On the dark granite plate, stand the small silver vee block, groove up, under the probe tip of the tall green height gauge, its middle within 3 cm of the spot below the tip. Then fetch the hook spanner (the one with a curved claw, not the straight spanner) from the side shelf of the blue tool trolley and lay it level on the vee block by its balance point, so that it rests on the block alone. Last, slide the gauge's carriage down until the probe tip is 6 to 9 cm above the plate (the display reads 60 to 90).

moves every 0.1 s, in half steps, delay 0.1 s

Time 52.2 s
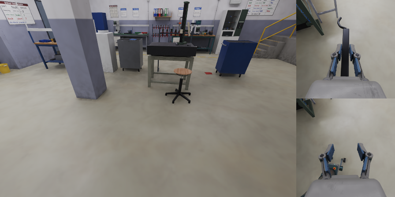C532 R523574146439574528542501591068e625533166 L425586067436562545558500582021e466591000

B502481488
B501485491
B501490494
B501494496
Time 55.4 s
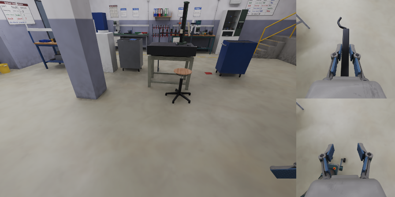C532 R564574284446574539559501580068e669534281 L453586225446562557573500569021e474591120

B542439487
B542438486
B542439486
B542439486
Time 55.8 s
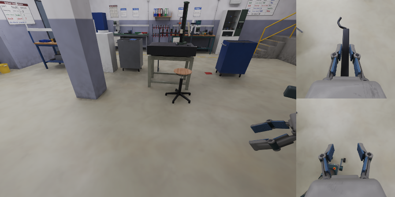C532 R576574318448574542563501578068e681534310 L462586264449562560576500565021e480591157

B543438486
B542439486
B542439486
B542440486
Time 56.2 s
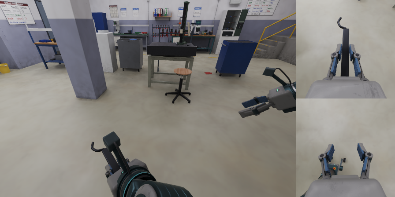C532 R590574351449574544566501575068e695534338 L474586302451562562578500562021e486591194

B541440487
B540441487
B540442487
B539444487
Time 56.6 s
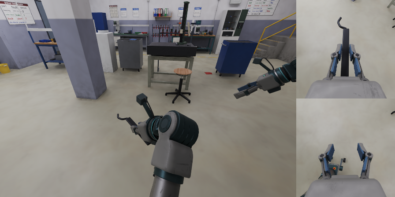C532 R605574382451574546569501572068e709534365 L487586338454562564581500559021e495591230

B538445487
B537446488
B536448488
B535450488
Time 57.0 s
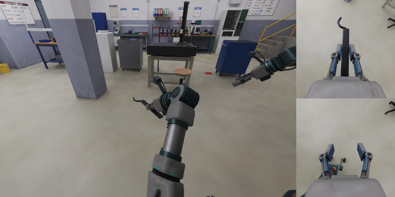C532 R620574411453574548572501569068e723534390 L500586371456562565583500556021e504591263

B534451489
B532453490
B531455490
B530458490
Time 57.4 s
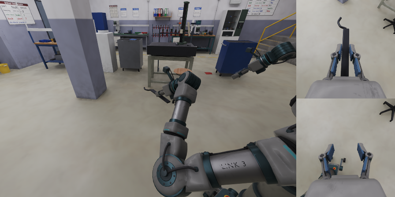C532 R634574435455574549574501567068e736534411 L513586400459562567585500553021e513591292

B528460491
B526463492
B524465492
B523468492
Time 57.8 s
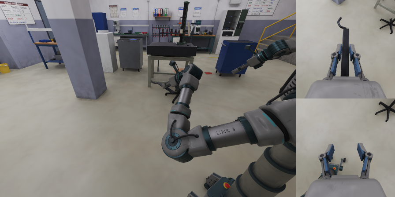C532 R645574455456574550576501565068e748534429 L524586423460562568586500550021e521591316

B521470493
B519473494
B517476495
B515479495
